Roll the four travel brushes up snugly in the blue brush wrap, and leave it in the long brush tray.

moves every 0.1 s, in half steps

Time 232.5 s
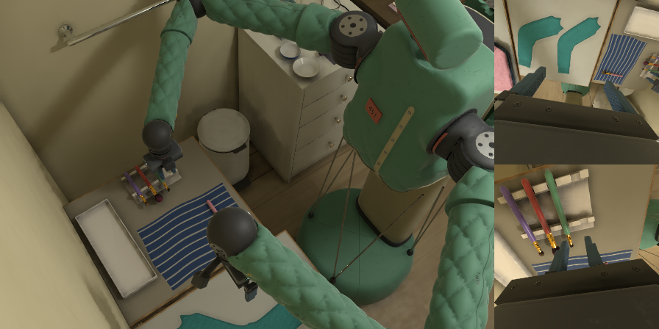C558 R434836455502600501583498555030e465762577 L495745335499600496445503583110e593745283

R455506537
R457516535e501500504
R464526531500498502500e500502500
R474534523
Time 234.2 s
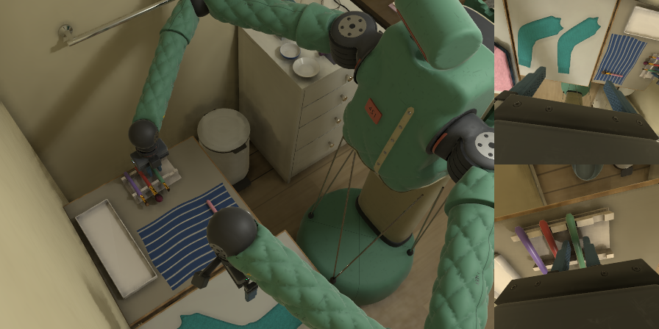C558 R422848464501600501583498556025e467764580 L495745335499600496445503583110e593745283

hold
R502498500500500500497
hold
R504496499500500500497
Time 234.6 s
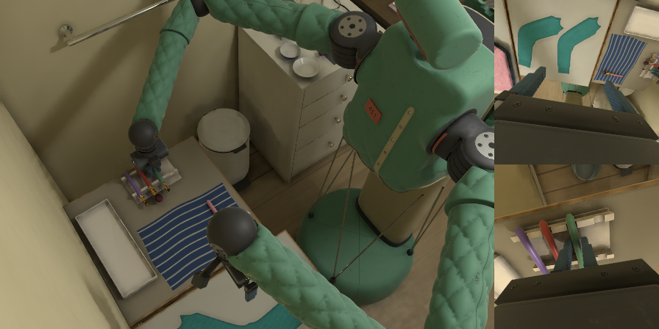C558 R422848464502600501583498556019e467764580 L495745335499600496445503583110e593745283

hold
R502496500500500502497
hold
R502496500500500500497
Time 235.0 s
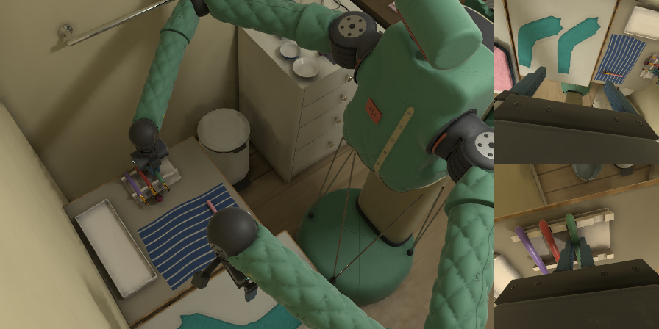C558 R422848464501600501583499556013e467764580 L495745335499600496445503583110e593745283

hold
R502496498500500500497
hold
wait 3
R504488501
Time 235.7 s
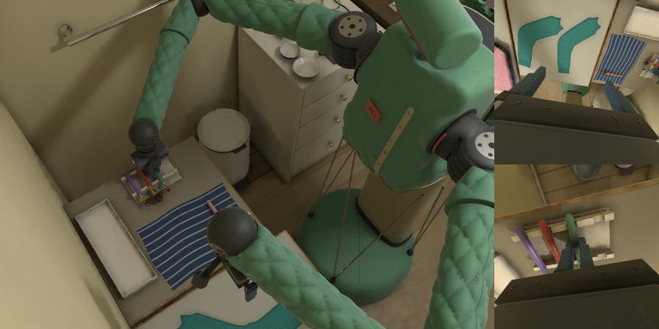C558 R422848464501600501583498556011e467764580 L495745335499600496445503583110e593745283

R504476501
R502468500
R504464499
R517462489
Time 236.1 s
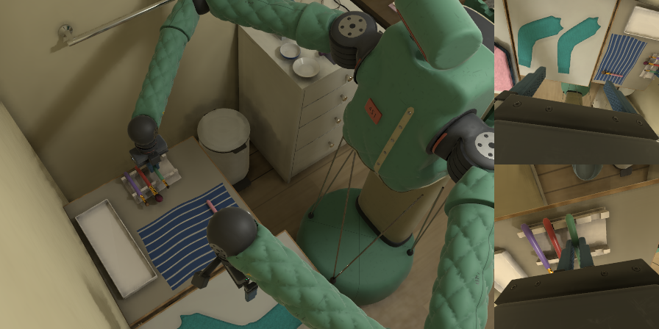C558 R423843464501600501583499556011e468762581 L495745335499600496445503583110e593745283

R534464477
R554472463
R566480455500502500500e481502467
R568490456
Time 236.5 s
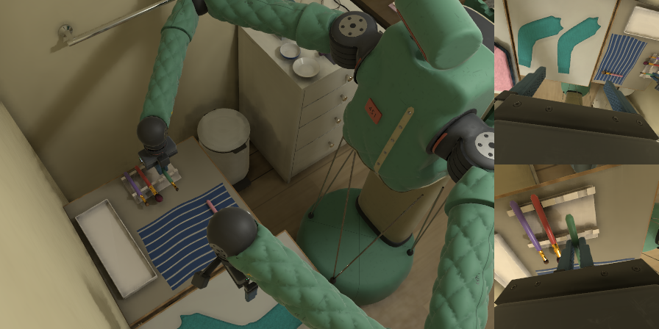C558 R433837457501600501583499556011e466762578 L495745335499600496445503583110e593745283

R567494458
R569498460
R570500465500502500500
R572500465
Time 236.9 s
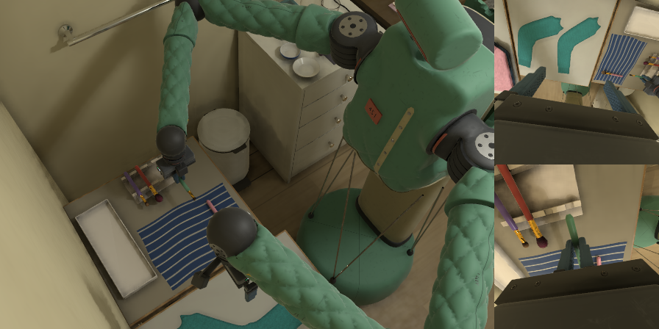C558 R447837448501600501584499555011e463764573 L495745335499600496445503583110e592745283

R576502464
R572502463500502500500e481512457
R570504465e480512452
R569504467
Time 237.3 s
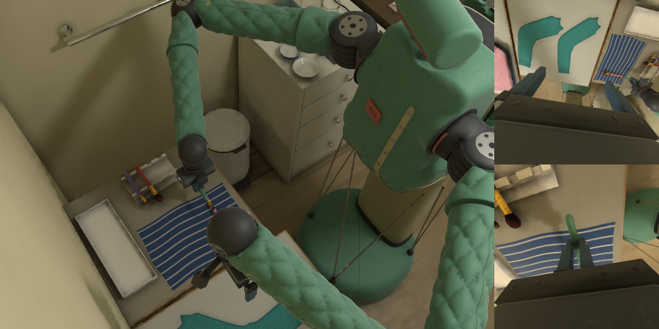C558 R462838440501600501584499554011e460766565 L495745335499600496445503583110e592745283

R566508470500502498500
R558506470
R552510471
R545514473
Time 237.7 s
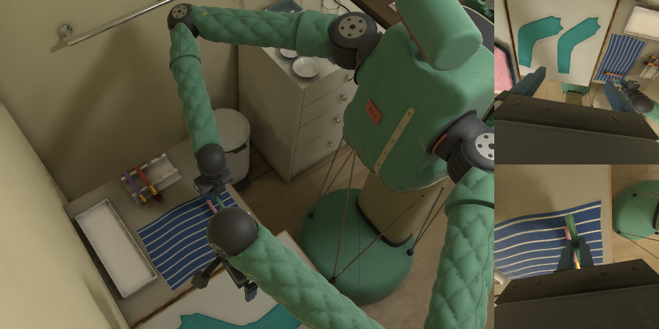C558 R475841434501600501585498553011e457770557 L495745335499600496445503583110e592745283

R539522474
R530532476498502500500
R520538482
R512534491
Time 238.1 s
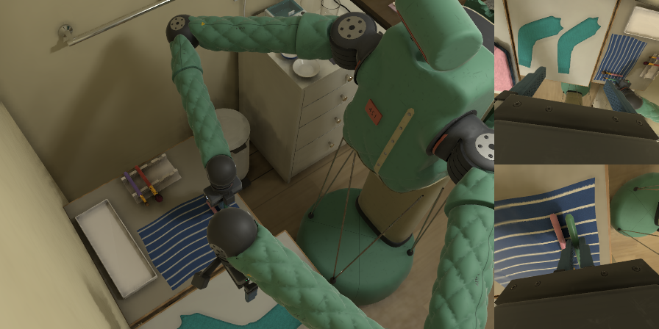C558 R481846429502600500585498553011e456775551 L495745335499600496445503583110e592746283

R505526495e499510485
R500514498
R500506500
R502502500
